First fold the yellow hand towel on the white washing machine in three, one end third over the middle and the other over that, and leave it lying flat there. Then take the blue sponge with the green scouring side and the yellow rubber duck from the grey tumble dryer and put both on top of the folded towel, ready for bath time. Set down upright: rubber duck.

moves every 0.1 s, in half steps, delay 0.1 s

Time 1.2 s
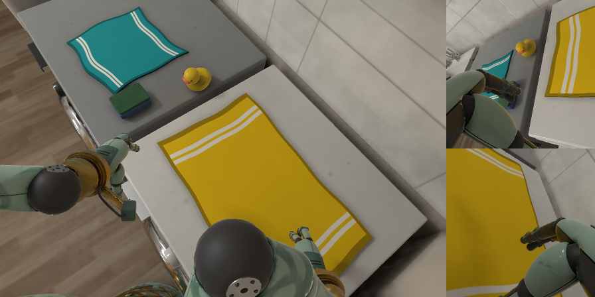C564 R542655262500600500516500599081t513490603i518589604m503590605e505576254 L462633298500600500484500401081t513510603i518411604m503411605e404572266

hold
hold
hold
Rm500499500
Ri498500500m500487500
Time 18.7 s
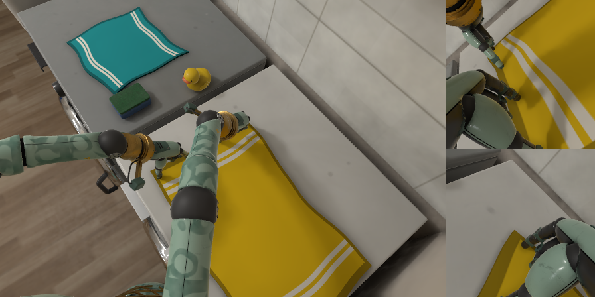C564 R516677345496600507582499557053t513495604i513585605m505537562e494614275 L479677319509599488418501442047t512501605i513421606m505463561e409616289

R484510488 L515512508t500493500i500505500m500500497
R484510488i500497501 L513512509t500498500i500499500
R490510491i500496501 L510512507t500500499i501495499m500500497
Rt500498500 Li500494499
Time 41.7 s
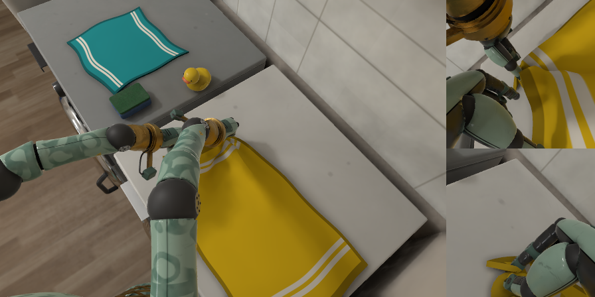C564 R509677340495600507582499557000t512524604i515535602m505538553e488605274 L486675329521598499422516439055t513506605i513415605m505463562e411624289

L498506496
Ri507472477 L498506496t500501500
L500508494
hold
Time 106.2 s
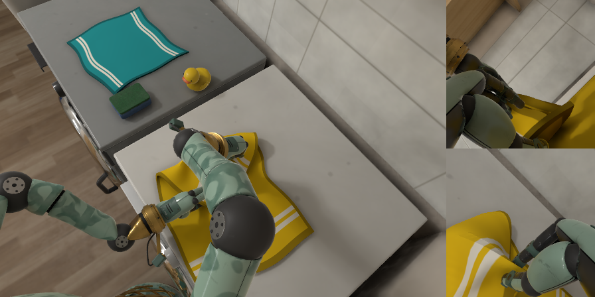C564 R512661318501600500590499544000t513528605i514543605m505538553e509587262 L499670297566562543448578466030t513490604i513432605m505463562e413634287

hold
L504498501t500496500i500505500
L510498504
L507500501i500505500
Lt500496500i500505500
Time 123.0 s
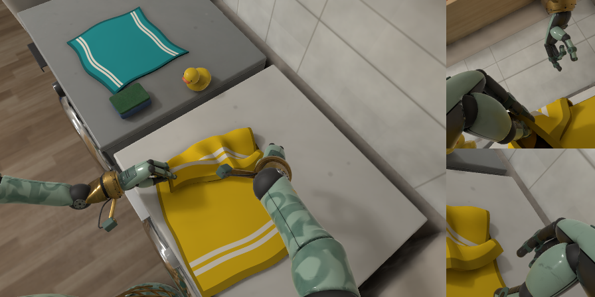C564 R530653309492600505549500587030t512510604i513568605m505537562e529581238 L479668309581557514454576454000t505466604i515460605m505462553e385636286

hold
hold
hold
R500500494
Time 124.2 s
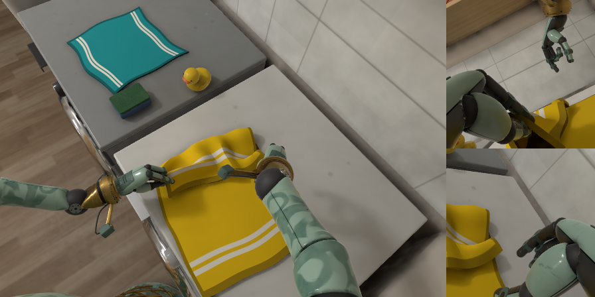C564 R530653309493600504548500588030t512510604i513568605m505537562e529581238 L478668305580558514454576454000t504466604i515460605m505462553e383636285

L494504468506500503500
R497500497 L494504468507500504500
L494504471510502504500
L496504480
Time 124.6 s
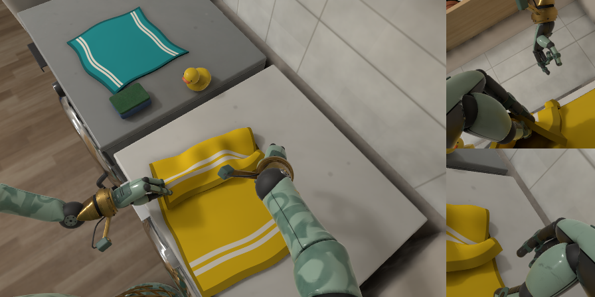C564 R530653309493600504548500588030t512510604i513568605m505537562e529581238 L477669299579559518452577458000t504466604i515460605m505462553e383636285

hold
L500500497500500500500
L499498499
hold
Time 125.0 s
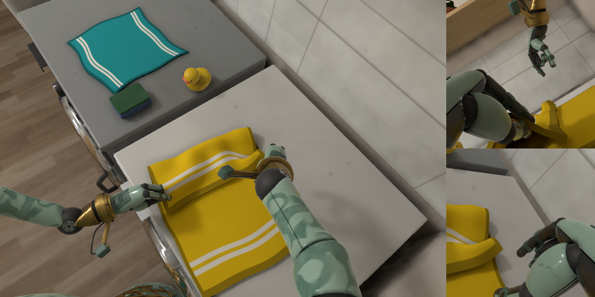C564 R530653309493600504548500588030t512510604i513568605m505537562e529581238 L477669297578560519451577460000t504466604i515460605m505462553e383636285

R496502502t500504500i500496500 L497500497499500499500
R493510526498506496500t500512500i500488500 L497500494488500495500
R487520553497514494500t500512500i500488500 L495500490480500490500
R482524565497516494500t500511500i500488500 L495504490480500490500
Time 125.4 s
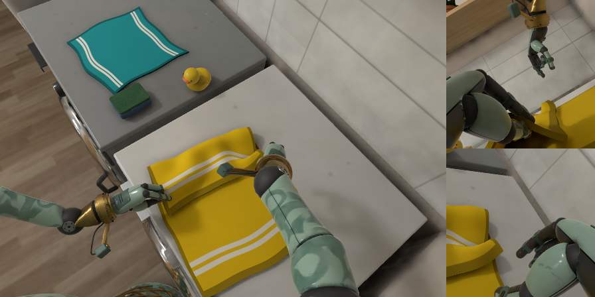C564 R530654313495600503551500586021t512516604i513562606m505537562e525582246 L477669296580559515453576455000t504466604i515460605m505462553e382637284

R480526566497514494500t500510500 L495508490485498492500
R483528563497514494500t500508500i500494500 L495508490
R484534556497514494500t500502500i500495500 L497510489500500500500
R489542539t500503500 L497510492506502503500
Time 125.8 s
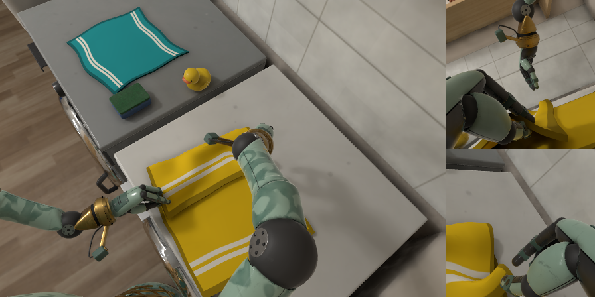C564 R527660326498600500559501580006t512526604i513553606m505537562e519588258 L476671295582556511457574448000t504466604i515460605m505462553e382639284

R494548522501504499500t501504499i501493498 L498508493506502503500
R498544509t500502500i500499500 L500504494504500501500
R503534500t501505498i501494498
R515522484501500499500t501511496i502489496m500500497
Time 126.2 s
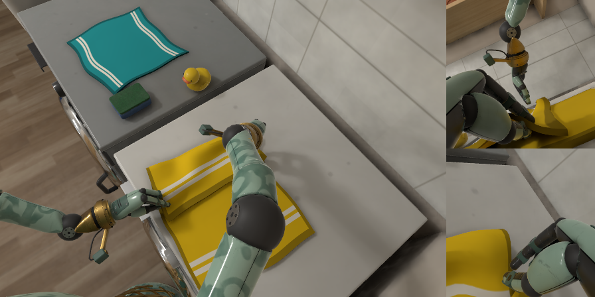C564 R525670333500600500563501578000t513530604i513547605m505537562e514597266 L476673294581557513455575451000t504466604i515460605m505462553e382640283

R527512468t500500501i500502500m500500501e521502489
R534506460m500500501
R534502460
R534502460
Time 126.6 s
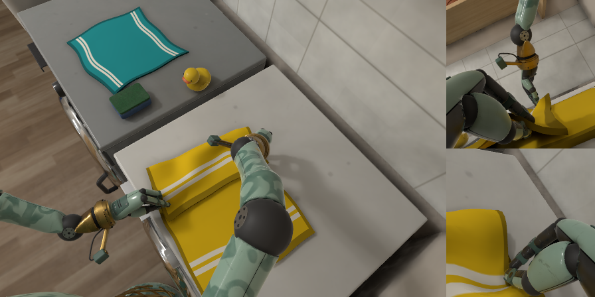C564 R531673328500600500563500578000t513532604i514546604m505537562e517596264 L476673294581557512455575451000t504466604i515460605m505462553e382640284

R531500460t500499500
R529498459
R526492459
R517478464 L497500497
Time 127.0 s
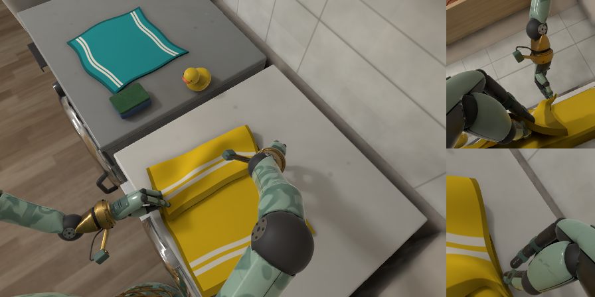C564 R539673319500600500563500578000t513530605i514549605m505537563e523591257 L476673294581557512455575451000t504466604i515460605m505462553e382640284

R506464470
R500456476
R498458479
R495474487
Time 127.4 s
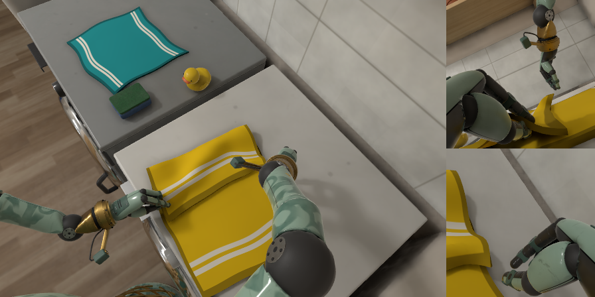C564 R541666314500600500563500578001t513530605i514549605m505537563e524586252 L476673294581557512455575451000t504466604i515460605m505462553e382640283

hold
R497500497
hold
hold
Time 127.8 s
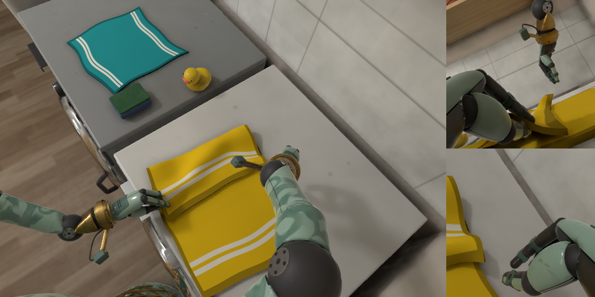C564 R541663312500600500563500578001t513530605i514549605m505537563e524584250 L476673294581557512455575451000t504466604i515460605m505462553e382640283

hold
R497498497
R496498499
hold
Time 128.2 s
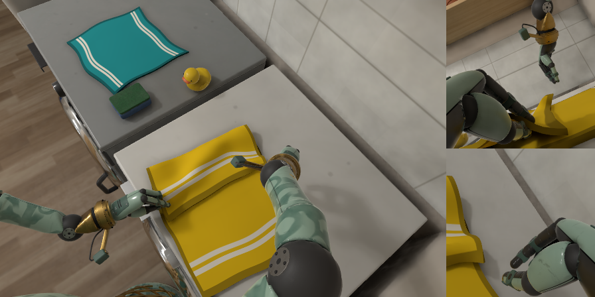C564 R541663313500600500563500578001t513530605i514549605m505537563e524584250 L476673294581557513455575451000t504466604i515460605m505462553e382640283

hold
hold
R501500487501488499500t500491500i499509500 Lt509484494i502515493
R506502478500476497500t500483500i499517500e525504479 L497498497t508505502i499493502m500501504
R507504474500472497500t500476500i499524500 L496498496t508530502i498467503m500502507
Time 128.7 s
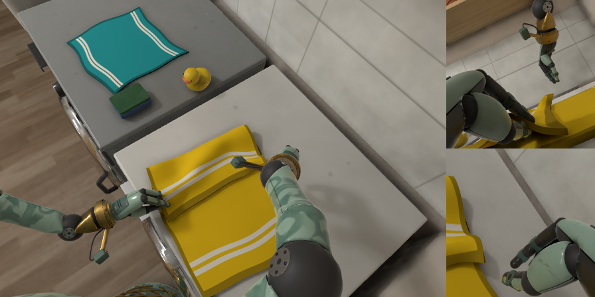C564 R541663312500600500560499580002t513528605i513550605m505537563e524584249 L476673294581557512455575451000t504466604i515460605m505462553e382640283

R507504474500472497500t500472499i500527500 Lt509538501i498457501m500500506
R506504476500472494500t500479499i500520500 L496498496t507536498i498460497m500500505
R506504476501472496500 Lt502525497i499479497m500499504
R506504476500472497500t500495500 L494502495t500524496i500492498m500500503
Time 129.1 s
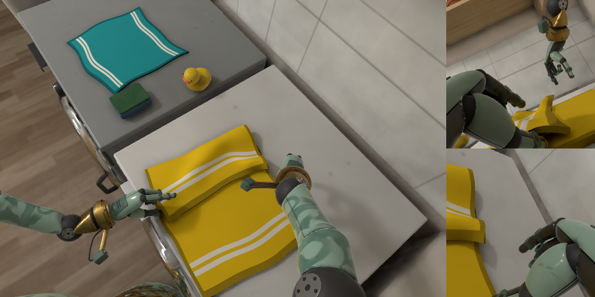C564 R544663307503600501542498591045t513500605i513580606m505537563e530585243 L475672293582556513456575451032t514488607i513425607m505463559e381640283

R507504477498472496500e507500490 L491504492t498524495
R507504477498472496500e513506482 L477504481500500503500t497525494e478504491
R509502476501472496500 L463502469502504504500t496525493
R506502476500472494500 L467494465505512513500t494526492
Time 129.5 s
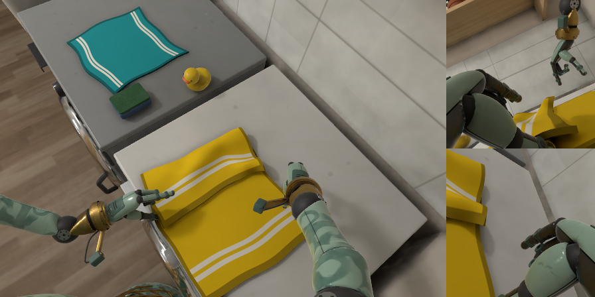C564 R546664302505600501521498598053t513495605i513583605m505537563e533585238 L473671292581557513455575451041t517495606i513420606m505463562e379639283

R505504474498470496500 L483486465511520521500t493524492
R506504476498470496500 L499478472512526522500t498499501
R509504476500470494500 L505478477512526522500t500488504
R509502476500470494500 L508478480512526522500t501485505
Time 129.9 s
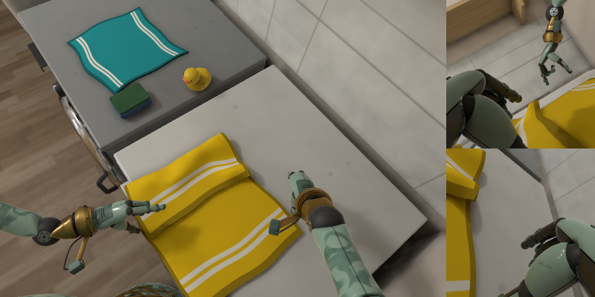C564 R549665297508600503497497600052t513495605i513583605m505537563e544599223 L469668284573568505438570465064t511518600i513420607m505463562e375629284

R506502476498472496500 L508478480512526522500
R505504474500472497500e509530481 L508478480512524525500t501494502
R502498489500500500500 L502498491500500500500
R502498489
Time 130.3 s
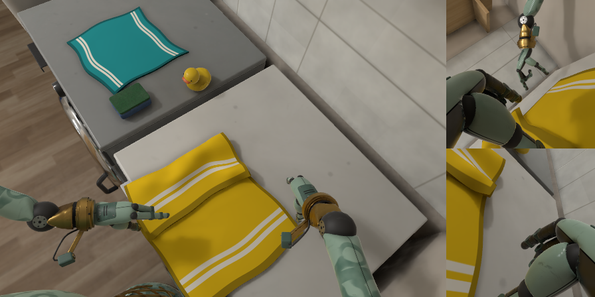C564 R549665295509599503484498599052t513495605i513583605m505537563e546603219 L470664281562578500423561482052t512506604i513420607m505463562e379617287

hold
hold
hold
hold
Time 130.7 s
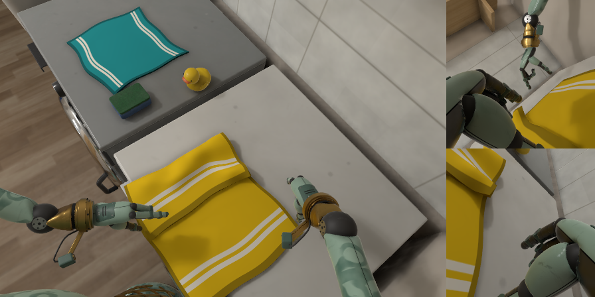C564 R549665295509600503483498599052t513495605i513583605m505537563e546604218 L469666282566575500427564477050t513504605i513420607m505463562e377622286

R501500487
R499504483497498500500
R498508476492494500500e496490516 L504498493
R494514468487490502500e495484520
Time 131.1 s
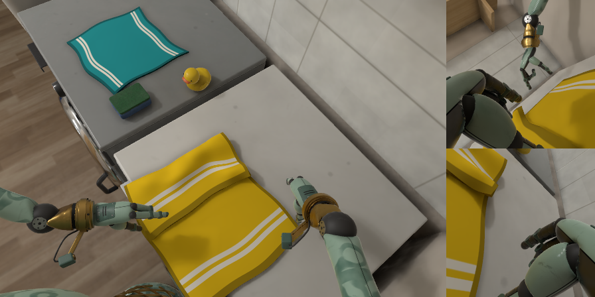C564 R549666294509600501482500598052t513495605i513583605m505537563e546603218 L469666282566575500427564477050t513504605i513420606m505463562e377622286

R490516461483486504500e494480522
R501500490500500500500
hold
hold
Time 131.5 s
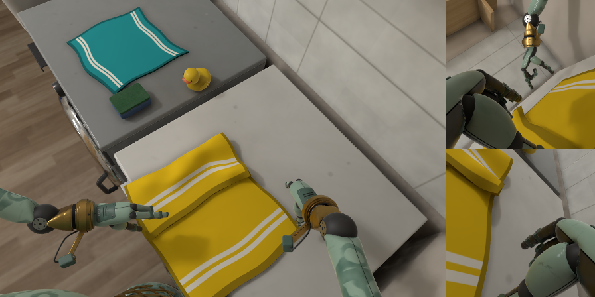C564 R549667293509600500481502598052t513495605i513583605m505537563e546603219 L469666282566575500427564477050t513504605i513420606m505463562e377622286

hold
hold
R478488521500512500500
R450478552500524500500
R431478564500524500500
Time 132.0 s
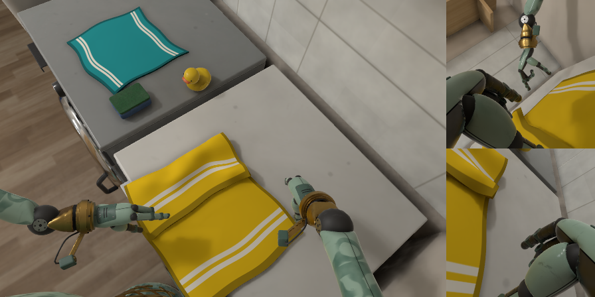C564 R545664298509600499491502600052t513495605i513583605m505537563e542594227 L471665281566575501427564477051t513504605i513419606m505463562e377622286

R429478565500520500500
R450486543501512501500
hold
hold
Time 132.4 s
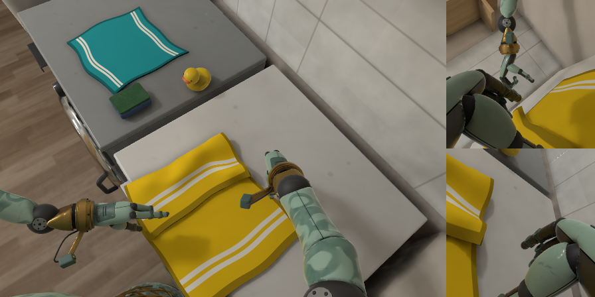C564 R535661308509600498500502600052t513495605i513583605m505537563e532585240 L469666283566575501427564476051t513504605i513419606m505463562e376623285

hold
R501500493
hold
R501500501500500497500
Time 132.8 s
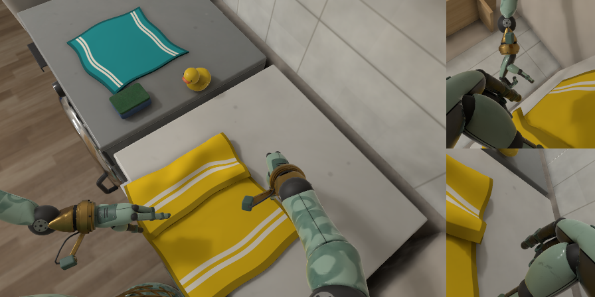C564 R536661307508600499500501600052t513495605i513583605m505537563e532585240 L470665282566575501427564477051t513504605i513419606m505463562e377622286

R510504504505498494500
R524508503512494490500
R538510503515490487500
R541512500516484485500e494506519
